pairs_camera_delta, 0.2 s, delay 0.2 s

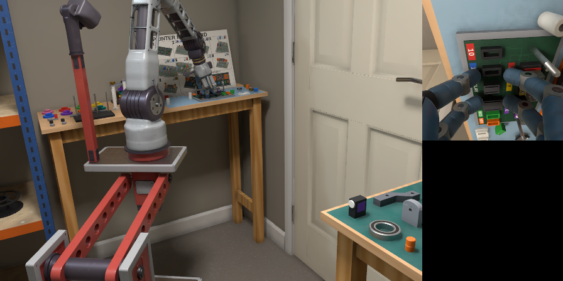R -12 -229 1908, 27 83 49, -43 -35 83, 26, tips 19 -21 147, 18 21 147, -18 20 147, -18 -20 146. Base. Camera 1272, -6 -95 -32

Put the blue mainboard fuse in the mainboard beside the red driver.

position x=-1 y=-34 z=-14 grip=+1 thumb thumb_x=+0 thumb_y=+0 thumb_z=+0 index index_x=+0 index_y=+1 index_z=+0 middle middle_x=+0 middle_y=+0 middle_z=+0 ring ring_x=+0 ring_y=+0 ring_z=+0 | base forward=+0 left=+0 turn_left=+0.0
